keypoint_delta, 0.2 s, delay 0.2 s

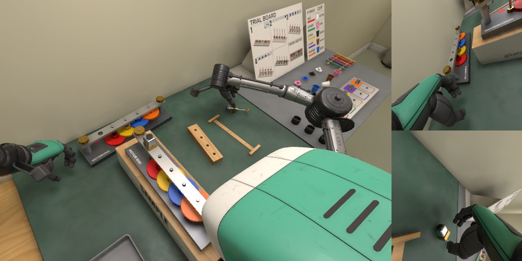R 193 564 667, 54 84 0, -4 3 100, 42, tips 15 18 124, 23 75 125, 6 75 125, -10 40 66, -21 39 60. L -329 562 320, 0 100 0, -26 0 -96, 32, tips 15 -23 124, 23 -70 125, 6 -70 126, -10 -41 66, -22 -40 59. Base. Camera 621, 6 75 66, 100 -8 0

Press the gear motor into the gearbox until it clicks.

R496507509495497478517494486t500500500i500500500m500500500r500500500l500500500 L500500500499500496501500504t500500500i501499500m500500500r500500499l500500500
